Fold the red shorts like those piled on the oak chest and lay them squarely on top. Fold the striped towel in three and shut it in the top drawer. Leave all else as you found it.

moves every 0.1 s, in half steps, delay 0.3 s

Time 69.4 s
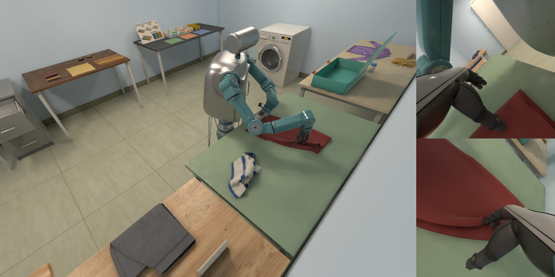C542 R627724480473594478574535558089t515495624i521599625m504599625e556687479 L563724520474594477569535564089t515505625i521401626m504401625e604692614

R472500478 L508486500500500498500e515484501
R465500471500502500500 L508482498e520476500
R467500473 L508482500e520476500
R469496472 L511478504e523472503
R472492474 L515472505e528466504
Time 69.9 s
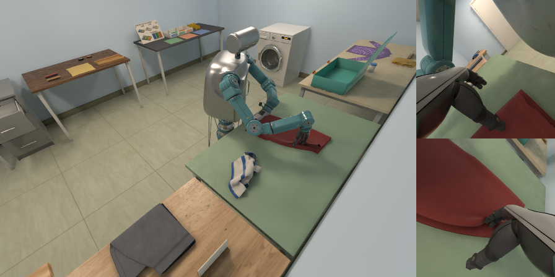C542 R623724477473594478574535558089t515495624i521599625m504599625e551688477 L564722520475594476569534564089t515505625i521401626m504401625e607689614

R469492472 L516470507e530462506
R470490474 L518472508e530462508
R474480485 L525474509e527464510
R481468496 L529476510e521470512
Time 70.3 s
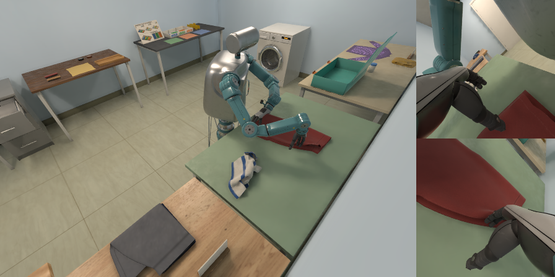C542 R616723471473594478574535558089t515495624i521599625m504599625e545687473 L566716520475594476569534564089t515505625i521401626m504401625e612682615

R482462502 L533478511e520474514
R482464502 L533478511e515478513
R482464502e488482484 L533478511
R484466502e485474479 L531478509
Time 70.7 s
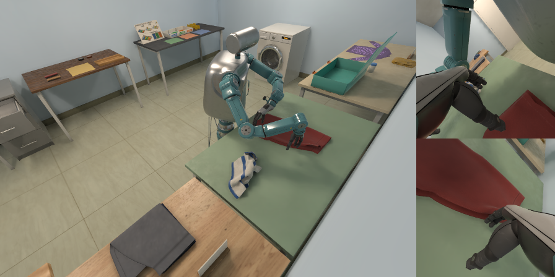C542 R611717468473594478574535558089t515495624i521599625m504599625e542686470 L572711522475594476569534564089t515505624i521401626m504401625e617676617

R490478502 L520486506
hold
hold
hold
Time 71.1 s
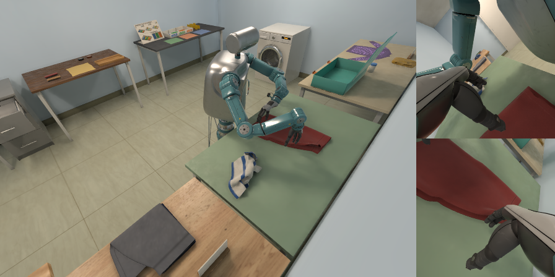C542 R607710469473594478574535558089t515495624i521599625m504599625e539682467 L579706525475594476569534564089t515505624i521401626m504401625e619673619

hold
R531504511505508493500t500506500i500494500m500494500
R560506521509518486500t500511500i500488500m500489500
R574508526509522484500t500512500i500487500m500488500
R573508525508522482500t500511500i500488500m500488500
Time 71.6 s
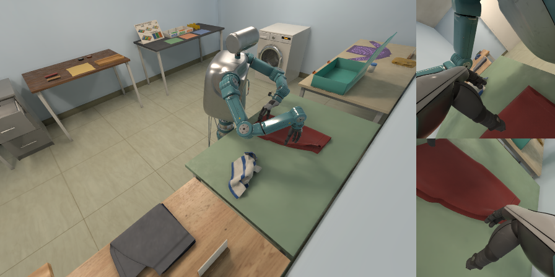C542 R608710469473594479575534557089t515495624i521599625m504599625e540682468 L579706525475594477569534564089t515505625i521401626m504401625e619673619

R571506525508520482500t500511500i500487500m500488500
R573506525508520482500t500511500i500488500m500488500
R573508525508520482500t500510500i500488500m500488500
R573508525508522482500t500509500i500488500m500488500
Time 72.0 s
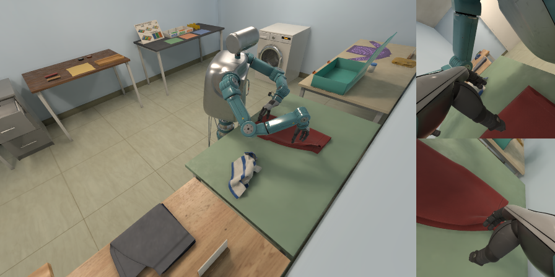C542 R624712475482598489586521546060t515509625i521583625m504584625e548685473 L579706525475594477569534564089t515505624i521401626m504401625e619673619

R571508525508522482500t500509500i500488500m500488500
R569510523508520482500t500510500i500489500m500488500
R563518517504520483500t500511500i500495500m500494500
R556524510503520485500t500505500m500499500
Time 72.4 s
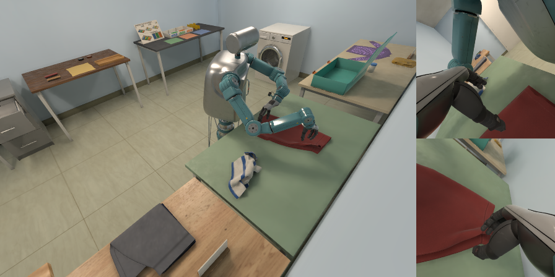C542 R640713480494600497594507533032t515521625i521567625m504569625e556688479 L579706525475594477569534564089t515505625i521401626m504401625e619673619

R549528507501518487500t500507498i499494498m500497499
R548528506501518487500t500502500i500498500m500498500
R550528505501518485500t500504499i500498499m500498499
R546530504501518487500t501510497i500495498m500497498
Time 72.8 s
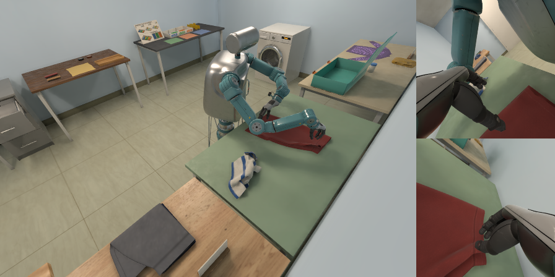C542 R653717483504600501598495519015t515531625i521560625m504561626e561690485 L579706525475594477569534564089t515505625i521401626m504401625e619673619

R522540497500512492500t499500500i500501500m500500501
R499546488t500504499i500498500m500498500
R492534490t501507498i500495499m500497499
Rt500498501i500502501m500500499
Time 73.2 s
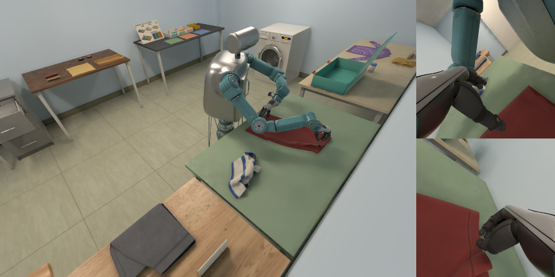C542 R664724484513599501599487506003t516539623i521555624m504558624e564692491 L579706525475594477569534564089t515505625i521401626m504401625e619673619

Rm500502501
hold
R500500498
hold
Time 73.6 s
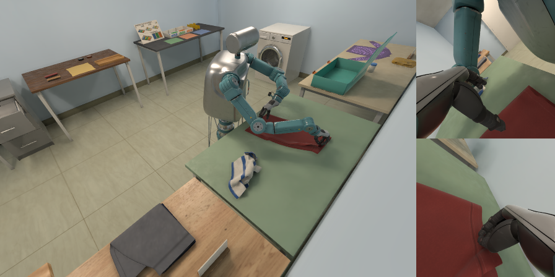C542 R663729483514599501599486505001t516540623i521555624m504556624e562693491 L579706525475594477569534564089t515505625i521401626m504401625e619673619

R492500492
R482500482
R476500477
R476502475
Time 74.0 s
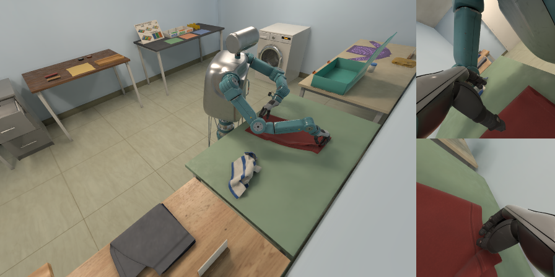C542 R662729482514599501599486505007t515536624i521558625m504558625e562693490 L579706525475594477569534564089t515505624i521401626m504401625e619673619

R478502476
R476502475
R479502478
R481502480
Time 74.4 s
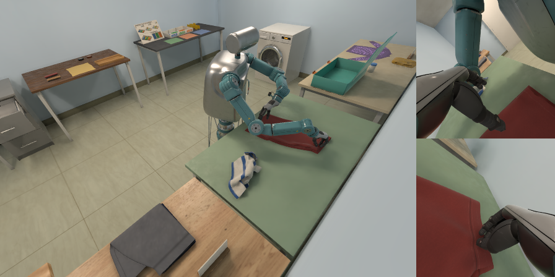C542 R658729477514599501599486506007t515536624i521558625m504558625e557694487 L579706525475594477569534564089t515505625i521401626m504401625e619673619

R482502482
R482502484t499499501
R484500483
R484500483t499498501
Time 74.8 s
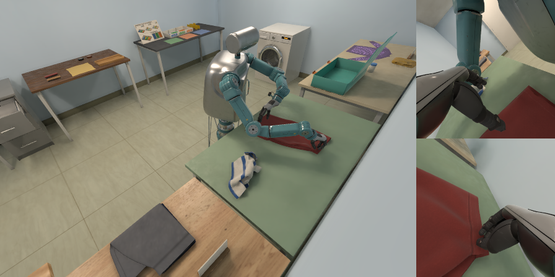C542 R653730473514599501599486506007t515536624i521558625m504558625e553695485 L579706525475594477569534564089t515505624i521401626m504401625e619673619

R483494487
R485484495
R487478499
R488478501t500500499
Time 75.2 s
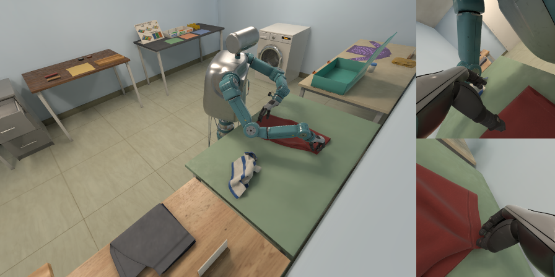C542 R649730469514599501599486505008t515535625i521558625m504558625e550695483 L579706525475594477569534564089t515505624i521401626m504401625e619673619

R487478499
R485476499
R485476499
R487478499
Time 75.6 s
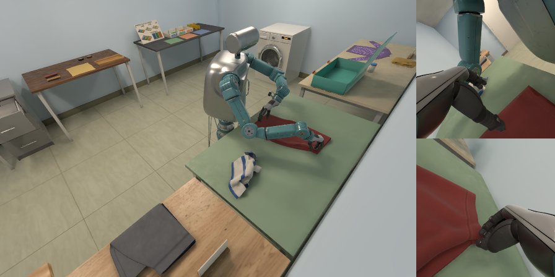C542 R647725469514599501599486505009t515535625i521558625m504558625e547695481 L579706525475594477569534564089t515505624i521401626m504401625e619673619

R492486500
hold
R500500500
hold
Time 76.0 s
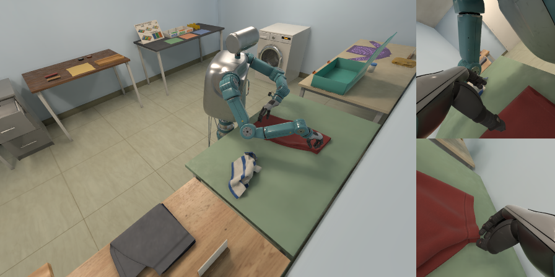C542 R644720469514599501599486506009t515535624i521558625m504558625e545694479 L579706525475594477569534564089t515505625i521401626m504401625e619673619

hold
R500490500e500492498 L498492500e492508500
R500476500e500474498 L498478500e477512499
R500460500500500498500e498456500 L498464500e469502499
R500450500e498448500 L500452498e469486497
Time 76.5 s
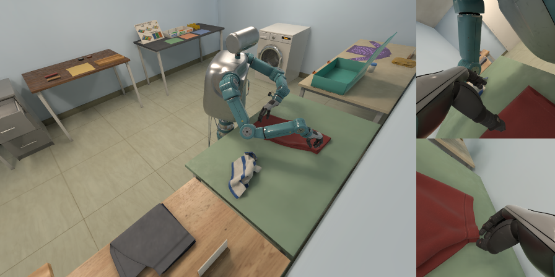C542 R643720469514599501599486505009t515535624i521558625m504558625e545693479 L579706525475594477569534564089t515505624i521401626m504401625e619674619

R500446500e500446500 L500446498500500498500e472478496
R500450500e500448500 L500450500e475476497
R500458500e498452502 L500458500e477474499
R500462500e499454504 L500462500e479472499
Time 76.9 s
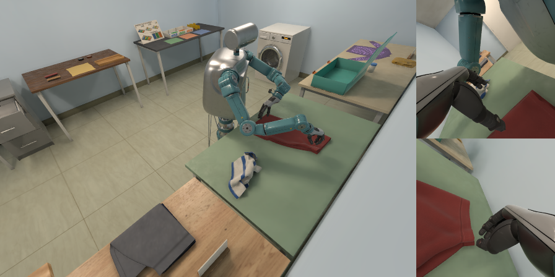C542 R644710469515599501599485506009t515535624i521558625m504558625e545683479 L579697524475594476569534564089t515505625i521401626m504401625e613671619

R500462500e499454506 L500462500e479470499
R500460500e501452506 L500460500e479468497
R500460500e501452504 L500460500e479468497
R500464500e501454504 L500464500e476472495
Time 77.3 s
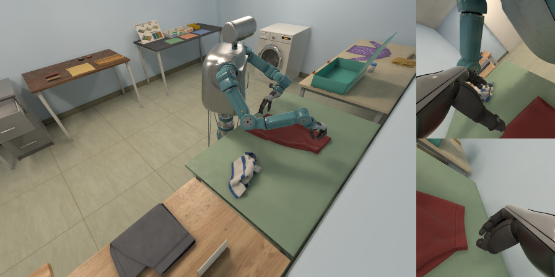C542 R644701469515599501599485505009t515535624i521558625m504558625e545673479 L579688525476594476569534564089t515505625i521401626m504401625e608665618

R500476500e499458506 L500474500500500502500e474478496
R500490500500500502500 L502488500e481492496
R500500500 L502498500e491502498
Le498506498
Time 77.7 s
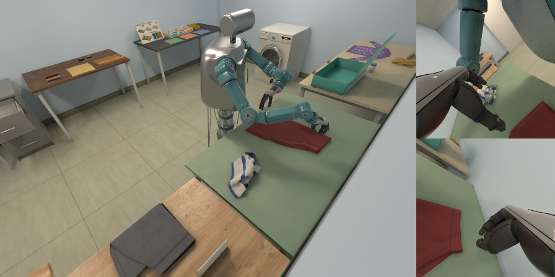C542 R644693469515599501599485506009t515535624i521558625m504558625e545663481 L579679525476594476569534564089t515505625i521401626m504401625e603659617

hold
hold
R498500511500502500500t500498500i500503500m500503500 L519502512504486499500t500498500i500501500m500502500e516494525
R497504521500504502500t500492500i500509500m500509500 L538506522506472499500t500492500i500506500m500508500e529490549
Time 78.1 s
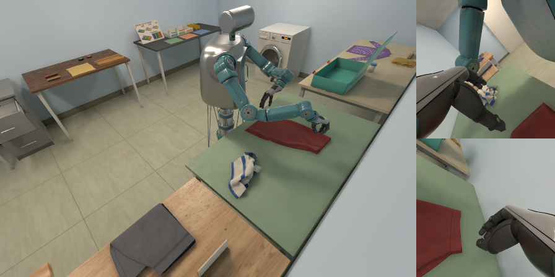C542 R644693469514599501599486506009t515535624i521558625m504558625e545662481 L579679524475594476569535564089t515505625i521401626m504401625e601660617

R496506528500504502500t500487500i500514500m500513500 L547510528505468497500t500490500i500510500m500510500
R496504528500504502500t500483500i500517500m500514500 L547510528507468496500t500496500m500505500
R496506526500506502500t500482500i500518500m500515500 L547510526508468498500t500496500i500502500m500504500
R497506525498506502500t500483500i500517500m500516500 L549510526506468499500t499500500i500498500m500501500
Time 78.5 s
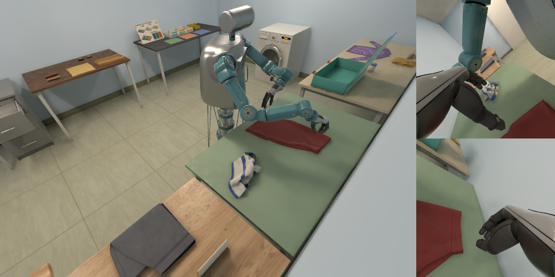C542 R643693472513599501599487504018t515530624i521563625m504564625e544663482 L584680527479595476560532573080t516500625i521405626m504406625e606659625

R497506525498504502500i500511500m500513500 L549510528506468499500t500494500i500501500m500502500
R496504526500504502500 L549510528508468498500t500499500i500500499
R496504526500504502500 L547510526507468496500t500499500i500502500
R495506524500504502500 L546510524507468496500t500495500i500502500m500502500
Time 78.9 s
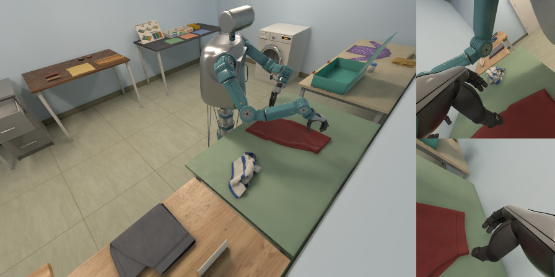C542 R642694477512599500599488500060t515510624i521585625m504583625e543666483 L595682533486596477541527587071t515496625i521409626m504411625e608660634

R496506526501506504500 L547510526508468498500t500501500i500502500m501500500e497508525
R496506526 L549510526508468498500t500501500m500499500
R497504525498504502500 L549510526507470496500m500499500
R497506523498504502500 L549508526507470496500
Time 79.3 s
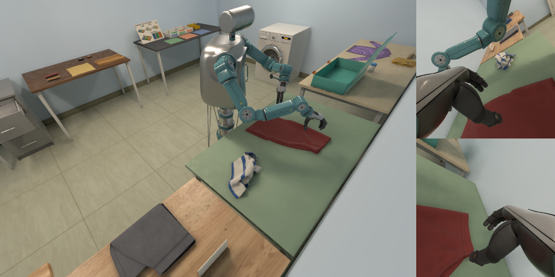C542 R641696482510599500599490497067t515506624i521588625m504588625e543668485 L606684539493598480520521596065t515492625i521412626m504413625e608660641

R496506526500506502500 L547510526507468496500
R496506528500506502500 L545512527506468499500
R501508533500504502500 L543514527504468499500
R504510536501504504500 L543518529504466501500
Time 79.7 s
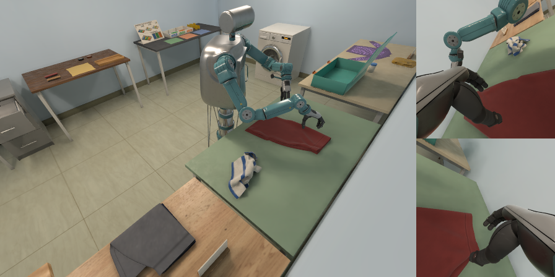C542 R641697488508600499599492493067t515506624i521588625m504588625e543670488 L617686545499599484497516599067t515494625i521412625m504412625e608661646

R507510539501506504500 L540520530505466503500
R506508538500506502500 L540522530505466503500
R507510539500506500500 L540522530502466502500
R505512540500506502500 L540522532502466502500
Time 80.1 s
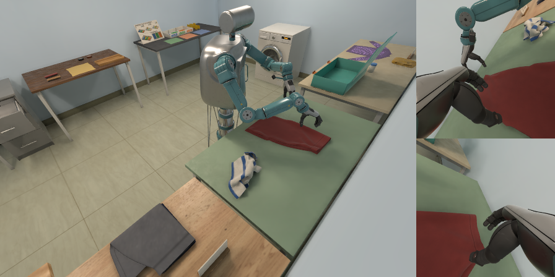C542 R641699495506600499599494489067t515506624i521588625m504588625e545672492 L626690551502599488473512595067t515494625i521412625m504412625e607663650

R505510540500506502500 L540520532504466501500
R507510539500506502500 L542520532505468503500
R507510539500506502500 L542522530505468503500
R506510538500506502500 L542520530502466502500
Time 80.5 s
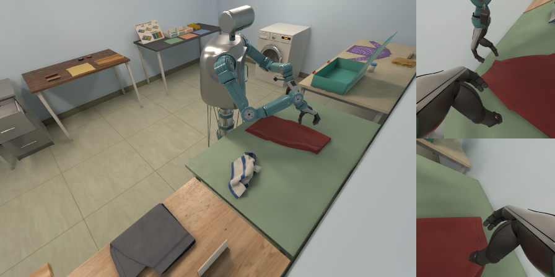C542 R642701504505600500599495484067t515506624i521588625m504588625e547674497 L635694558503600491449509586067t515494625i521412625m504412625e605665652

R504510538500506502500 L540520530502466502500
R505510540500506502500 L540520532504466501500
R507510539500506502500 L540520530504466501500
R507510539498506502500 L540520532503466503500
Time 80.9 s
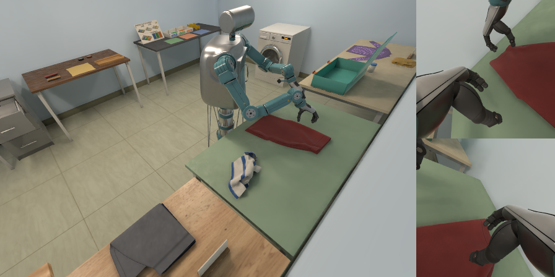C542 R643703512503600500598497480067t515506624i521588625m504588625e550675503 L644699565503600494429506570067t515494625i521412625m504412625e603667653

R505510540500506502500e514498515 L540520532503468503500
R505508542500506502500e515492505 L540520532505468503500
R506510538500506502500e519488502 L540520530504466501500
R506510536500504502500e517488502 L537518527504468501500
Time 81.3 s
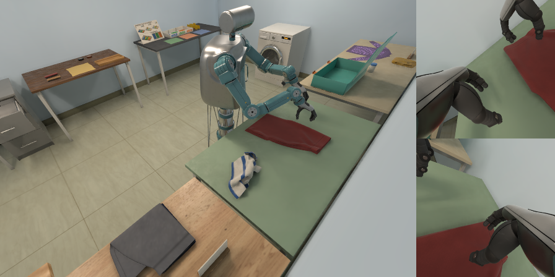C542 R645705521502600500597498475067t515506624i521588625m504588625e552676508 L652703572501600497414503551067t515494625i521412625m504412625e602668652

R503506522e511492502 L522512518502480502500
R500502508e504498501 L508504506
hold
hold
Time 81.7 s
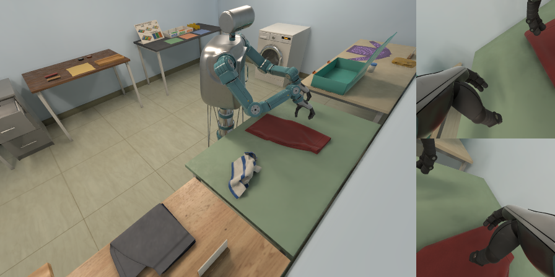C542 R646707529500600500596500472067t515506624i521588625m504588625e556674508 L660708578500600500404500529067t515494625i521412625m504412625e602668649

B500500499
B499503492
B497507480
B495512466
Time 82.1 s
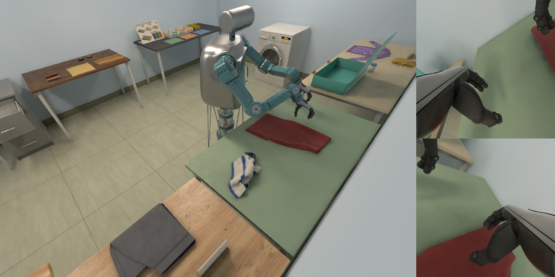C542 R646707529500600500596500472067t515506624i521588625m504588625e556674508 L661708578500600500404500528067t515494625i521412625m504412625e603668649

B494517453
R500498500500502500500 B493522442
B492524435
B492526431
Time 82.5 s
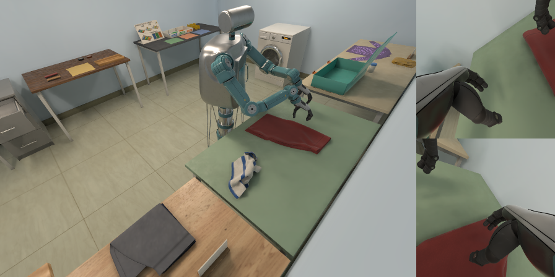C542 R638707522500600500593500463067t515506624i521588625m504588625e547674510 L658708569500600500407500538067t515494625i521412625m504412625e607668646

B492526429
B492525430
B492523435
B493521442
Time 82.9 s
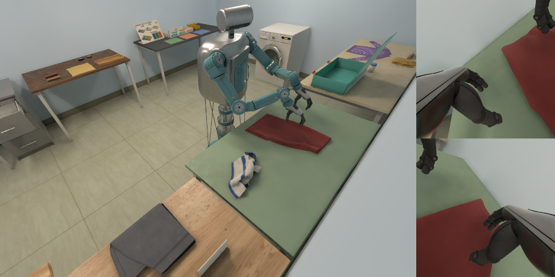C542 R621707510500600500582500443067t515506624i521588625m504588625e529674518 L651708553500600500417499556067t515494625i521412625m504412625e617668638

B494517452
B495513465
B497508479
hold
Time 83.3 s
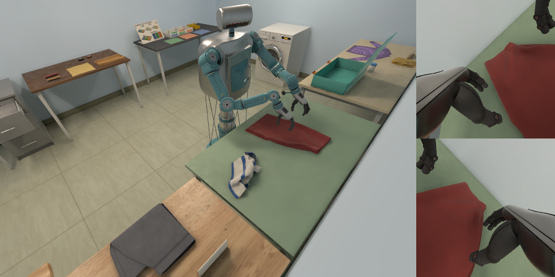C542 R605707503500600500571500429067t515506624i521588625m504588625e516674527 L641708539500600500429500570067t515494625i521412625m504412625e623668629

hold
hold
hold
R500500502
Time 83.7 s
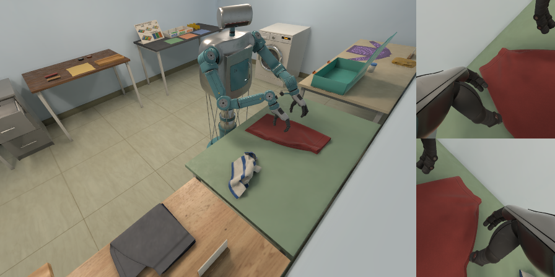C542 R601707502500600500568500427067t515506624i521588625m504588625e513674530 L639708537500600500432500573067t515494625i521412625m504412625e625668628

hold
hold
R500526502 L500524502
R503552503 L503548503
R503562503 L502560502
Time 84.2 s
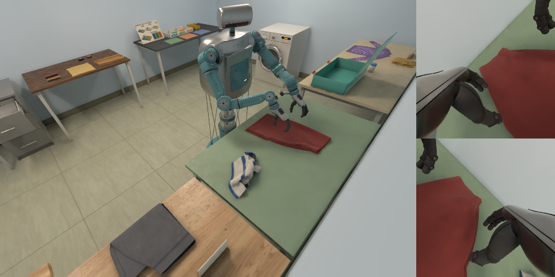C542 R601707502500600500568500427067t515506624i521588625m504588625e513674530 L639708537500600500431500573067t515494625i521412625m504412625e625668628

R502560502 L502560502
R502562502 L501562504
R503556503 L501558504498502498500
R503536503 L502534502
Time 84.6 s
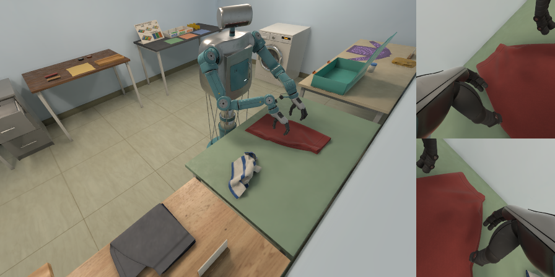C542 R602718503500600500568500427067t515506624i521588625m504588625e513676533 L640717537500600501432499573067t515494625i521412625m504412625e622671629

L500512500
hold
hold
L500500500
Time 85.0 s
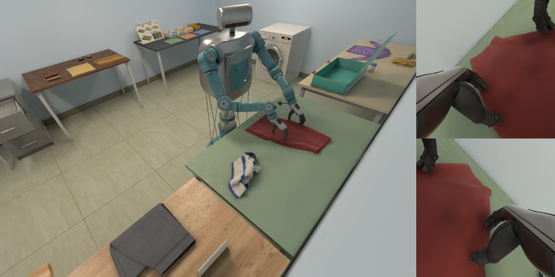C542 R602727503500600500568500427067t515506624i521588625m504588625e513677535 L640727538500600500432500573067t515494625i521412625m504412625e620673629

R500504500 L500504500
R500508500 L500506500
R500508500 L500508500
R500508500 L500510500
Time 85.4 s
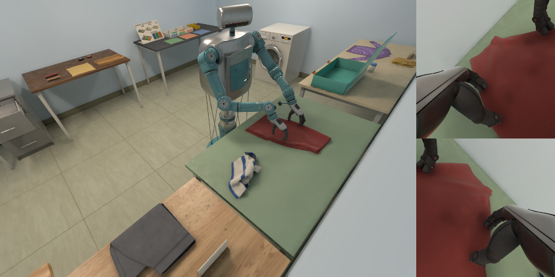C542 R602727503500600500568500427067t515506624i521588625m504588625e513677535 L640728538500600500432501573067t515494625i521412625m504412625e620673629

R500510500 L500510500
R500510500 L500510500
R500510500 L500508500
R500510500 L500508500
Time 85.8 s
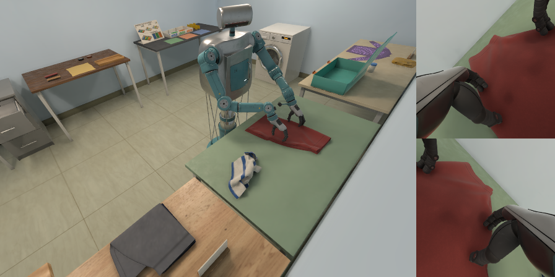C542 R602729503500600500568500427067t515506624i521588625m504588625e514678536 L640729538500600500432501573067t515494625i521412625m504412625e619673629

R500508500 L500510500
R498508500 L500512500
R498512500 L500512502
R500500500t500499500 L500500500
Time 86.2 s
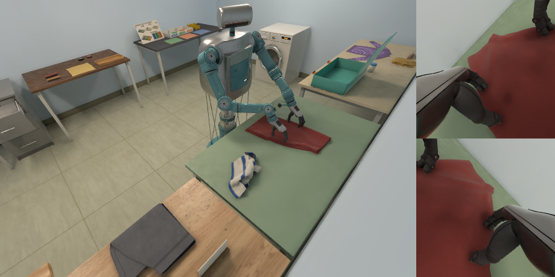C542 R602731503500600500568500427067t515506624i521588625m504588625e514678536 L640731538500600499432501573067t515494625i521412625m504412625e618673629

Li501499500
hold
Lt500500499
Rt501500501
